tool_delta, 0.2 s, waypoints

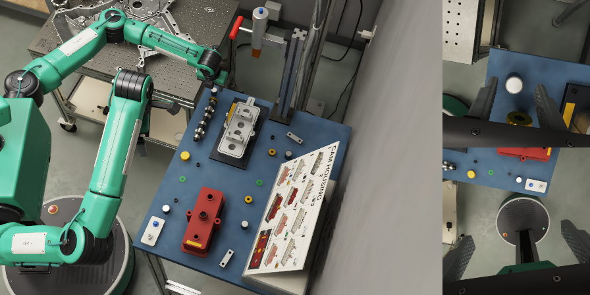R -193 1148 668, 0 100 0, 2 0 -100, 110. L -15 1618 1153, 7 98 19, 94 0 -34, 46. Base. Camera 1672, 1 88 48, 100 -1 0

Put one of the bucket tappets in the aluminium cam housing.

R499500500500500500500 L497501512500500500500
